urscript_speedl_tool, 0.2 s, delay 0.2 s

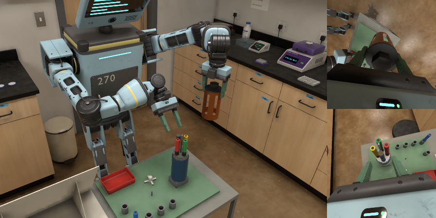R 65 682 975, 40 74 -54, -80 -1 -59, 56. L 229 533 1028, 1 100 0, 80 0 -61, 75. Base. Camera 978, 2 52 85, 100 -3 0

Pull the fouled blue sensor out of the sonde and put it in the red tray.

speedl(in_tool([0.004, 0.004, 0.101, 0.00, 0.00, 0.00]), a=5) # right
rq_move(183) # right
speedl(in_tool([0.000, 0.000, 0.000, 0.00, 0.00, 0.00]), a=5) # left
rq_move(112) # left
set_base([0.000, 0.000, 0.00])
